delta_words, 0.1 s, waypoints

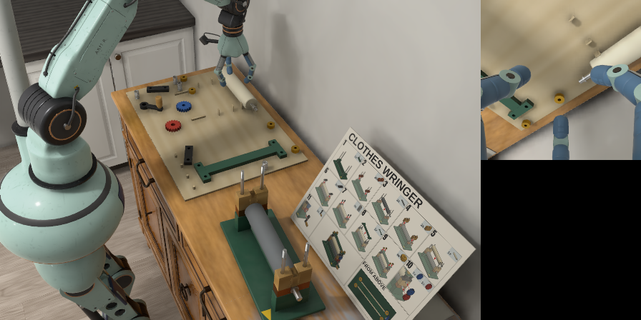R -17 886 1370, 1 100 -3, 70 2 71, 67, tips 0 -42 146, 36 21 147, -36 21 146. Base. Camera 1061, 0 67 74, 100 -1 0

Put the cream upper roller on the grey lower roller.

R right 6 down 2 away 34 tipaway 1 cw 4 open 5t500497500i502501500m498501500 B500500500
